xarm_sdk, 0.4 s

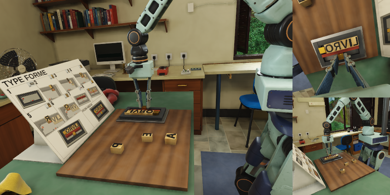R 536 80 943, 0 0 -100, 99 15 0, 21. Base. Camera 188 792 1241, 40 -85 -33, -91 -40 -9
arm.set_servo_cartesian([536.3, 79.7, 942.7, 179.9, 0.2, 98.8])
arm.set_gripper_position(131)
base.move(0.0, 0.0, 0.0)

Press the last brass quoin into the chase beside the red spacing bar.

arm.set_servo_cartesian([536.6, 79.7, 934.3, 179.9, 0.2, 98.8])
arm.set_gripper_position(74)
base.move(0.1, 0.0, 0.0)
